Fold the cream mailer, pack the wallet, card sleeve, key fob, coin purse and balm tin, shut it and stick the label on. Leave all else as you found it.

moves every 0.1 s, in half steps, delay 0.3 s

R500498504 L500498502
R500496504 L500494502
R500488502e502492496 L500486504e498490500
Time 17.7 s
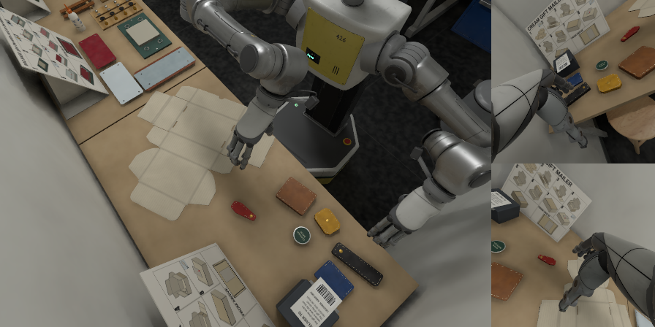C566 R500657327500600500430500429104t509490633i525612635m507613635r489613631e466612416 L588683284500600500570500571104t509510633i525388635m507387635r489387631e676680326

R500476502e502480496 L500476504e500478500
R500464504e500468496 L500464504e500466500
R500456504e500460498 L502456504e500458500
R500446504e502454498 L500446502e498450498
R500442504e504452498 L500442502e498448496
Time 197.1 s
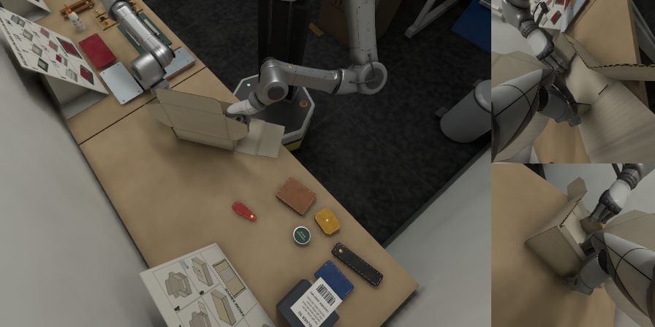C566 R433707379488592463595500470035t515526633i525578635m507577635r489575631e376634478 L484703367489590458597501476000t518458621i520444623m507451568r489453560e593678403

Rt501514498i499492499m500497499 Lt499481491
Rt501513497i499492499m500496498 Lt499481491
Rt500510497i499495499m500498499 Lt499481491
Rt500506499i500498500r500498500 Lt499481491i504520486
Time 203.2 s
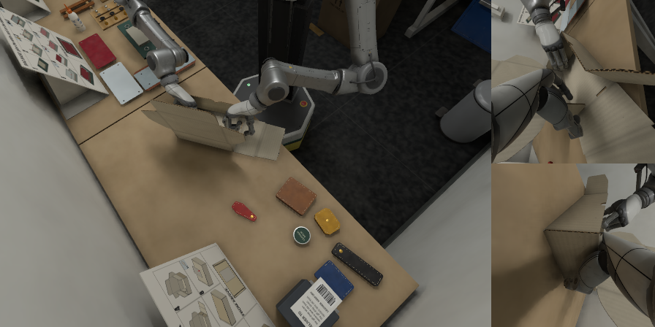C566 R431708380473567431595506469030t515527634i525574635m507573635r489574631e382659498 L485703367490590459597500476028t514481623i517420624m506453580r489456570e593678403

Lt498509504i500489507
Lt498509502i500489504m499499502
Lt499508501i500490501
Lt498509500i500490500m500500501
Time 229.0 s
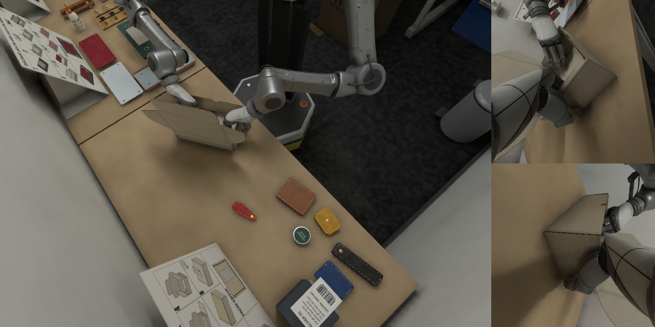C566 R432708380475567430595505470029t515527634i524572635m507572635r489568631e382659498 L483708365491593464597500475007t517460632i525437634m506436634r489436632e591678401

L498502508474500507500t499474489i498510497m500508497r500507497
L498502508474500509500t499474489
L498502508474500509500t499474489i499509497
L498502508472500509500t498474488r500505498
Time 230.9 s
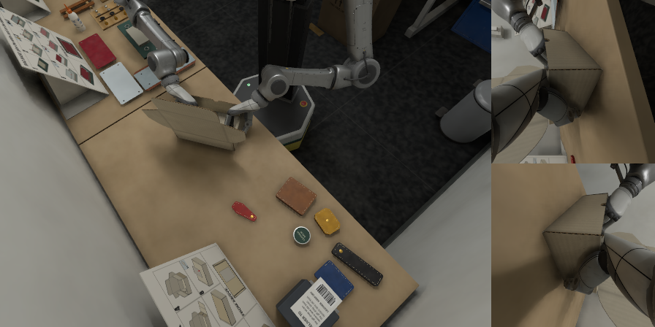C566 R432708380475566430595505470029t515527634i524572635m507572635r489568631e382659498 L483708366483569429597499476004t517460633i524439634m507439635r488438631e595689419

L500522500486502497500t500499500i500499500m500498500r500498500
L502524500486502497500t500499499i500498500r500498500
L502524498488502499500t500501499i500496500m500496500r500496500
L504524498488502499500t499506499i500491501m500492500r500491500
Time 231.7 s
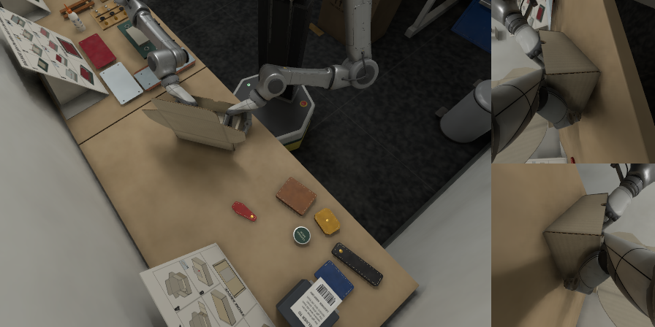C566 R432708380474567430595505470029t515527634i524572635m507572635r489568631e383659497 L482709367486568429597495475019t516468633i524435633m507431635r488430631e594688418

Rt501510498i500496499m500497499 Lt501495501i501499502r501505500
Rt501515496i500493498m500496498 Lt501494500i501500501m500505500r500506500
Rt501515496i500492498m500496499 Lt501495500i501502501m500506500r500506500
Rt501513496 Lt501495500i501502501m500506500r500506500
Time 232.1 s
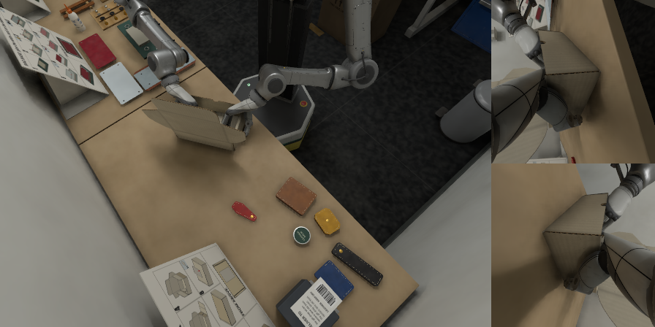C566 R432708380475567430595505470027t515529634i524572635m507572635r489568631e383659497 L482709367485568428597495475026t515471634i524429634m506429636r489428632e594689419

Rt501512497 Lt500501500i501502501m500506500r500506500
Rt500512497 L506522494490500501500i501504500m500506499r500506500
Rt500512497 Li501505500m500506500r500506500
R500514500t500512497 Li501505500m500505500r500506500
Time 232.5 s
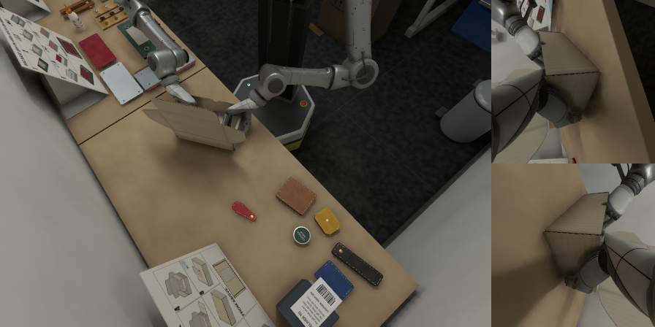C566 R432709380473567431595506469016t516533633i524564633m507567634r489568631e383659497 L482709367484567428597496475017t516467635i524432635m506436636r489436632e594689419

R500508500t500511497 L508518494i501506500m500505500
R502504502490498499500t500511497 L508514492492502500500i501507500
R508500506492504500500t500511497 L511512489492506500500i501508499m500501500
R513500513492510500500t501514496i500497500m500497500r500498500 L511512485492512500500i501509499
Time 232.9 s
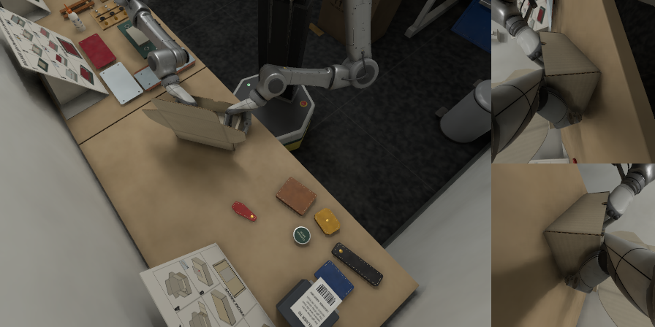C566 R432709380473567431595506469016t516534633i524564633m507567634r489568631e383659497 L482708367483567428597496474014t515468634i524434636m506443636r489443632e594689419

R519500517492512500500t501513496r500496500 L511512481492516502500t501493499i500505498m500503499r500503500
R519500519494514502500t501513496i499496499m499497499 L509512478494518502500t501487497i499505498m500505498r500504500
R519502517494514502500t501514496i499496499m499497499 L507512478496518502500t502482495i498507497m500506497
R517502513494512500500t501514496m500498500r500498500 L507512480496516504500t502482495i499506497r500505498
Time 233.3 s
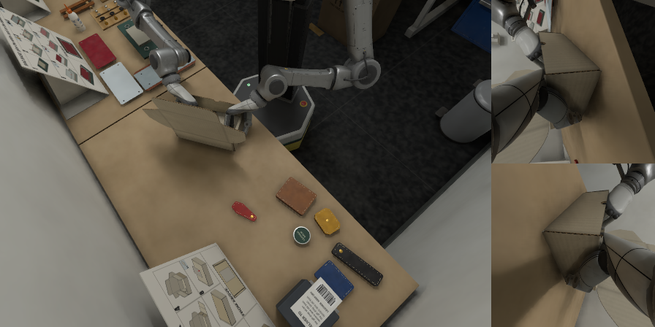C566 R432708381470566431593506465014t516535633i524564633m507566634r489567631e385663500 L482708366481566428595495471010t515469634i525442636m506444636r489444632e596687417

R512502509496506500500t501514496 L505512486496510504500t502481494i499507497m499507497r500505497
Rt501514496 L504512490t502482494
Rt501514496i500496499m500498500r500498500 Lt502482494
Rt501514496 Lt502482495r500504498
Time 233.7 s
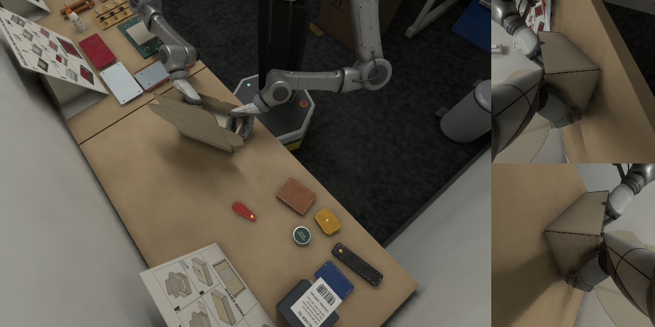C566 R435708384461565435588506454009t516536633i524561633m506562634r489563631e393673504 L483708363473566430591495460005t516466634i525445634m507445636r489446632e601680409

Rt501514495i500496499r500498500 Lt502482495 B500502499
Rt501515495 Lt501481495 B500508493
Rt501515495 Lt501481494 B501519484
Rt501515495i500496499m500498499r500499500 Lt502481494 B502532474
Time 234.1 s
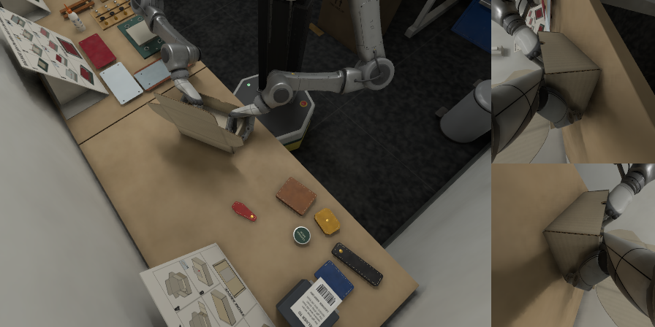C566 R435708385460565435588506453006t516538633i524560633m506561634r489561631e393673504 L483708363473566430591495459005t516466634i525445634m506445636r488446632e601680408

Rt501515495 Lt502481494 B503544465
Rt501515495 Lt502481494 B503553458
Rt501516495i499497499m500499500 Lt502481494 B504560452
Rt501516495 Lt502481494 B505565447
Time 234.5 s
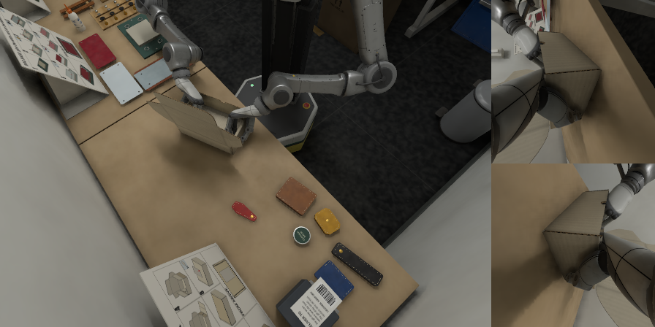C566 R436708385457565437585506448006t517538633i524559633m506560633r489560632e403673507 L483708361469566432589494455004t516466634i525445634m506445636r488446632e605679398

Rt501516495 Lt502481494 B505569444
Rt500515495 Lt502481494 B505570443
Rt500515495 Lt502481494 B505569444
Rt500515495 Lt502481494 B505565447
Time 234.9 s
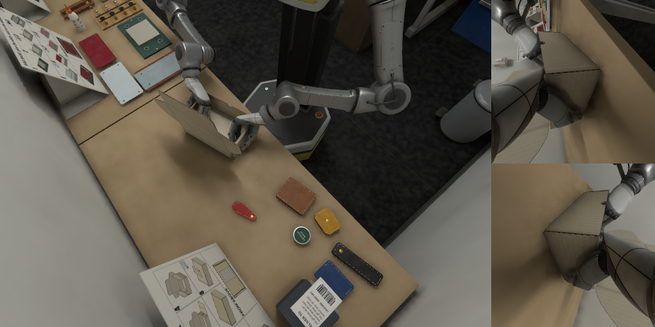C566 R441708386450565443578506438005t517538634i524559634m506560634r489560632e420673510 L485708356461566436583495444004t516466634i525445634m506445636r488446632e609679380

Rt500515495 Lt502481494 B505559452
Rt500515495 Lt502481494 B504551459
Rt500515495 Lt502481494 B503542466
Rt500516495 Lt502481494 B501531475
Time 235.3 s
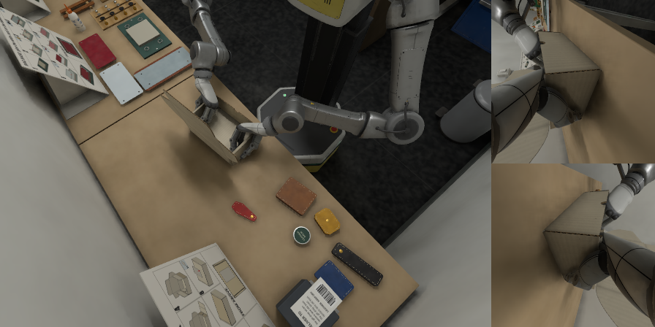C566 R447708385441565452568507427005t517538634i524559634m506560634r489560632e446673512 L486708349452566443573495432004t516466634i525445634m506445636r488446632e612679353

Rt500515495 Lt502481494 B501519484
Rt500516495 Lt502481494
Rt500515495 Lt502481494
Rt500515495 Lt502481494
